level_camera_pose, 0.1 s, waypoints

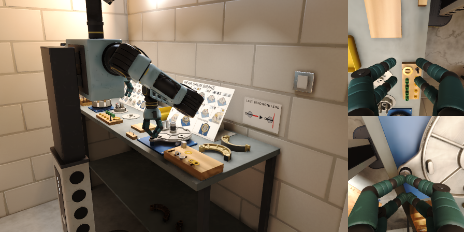R -101 454 1195, 4 100 -9, 93 0 37, 0, tips 18 -8 128, 19 6 128, -19 6 130, -19 -4 130. L -300 327 1525, -1 100 0, -81 0 -59, 32, tips 19 24 131, 19 -24 131, -19 -24 131, -19 23 131. Base. Camera 527, 0 29 96, 100 0 0
R475614549504600491593500537000t500500500i500500500m500500500r500500500 L425582631499600500419500441032t500500500i500500500m500500500r500500500 B500500500

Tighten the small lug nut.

R473615548501599490600500505000t500512494i500479488m500474483r500526483 Lt500501500i500499500m500499500r500501500
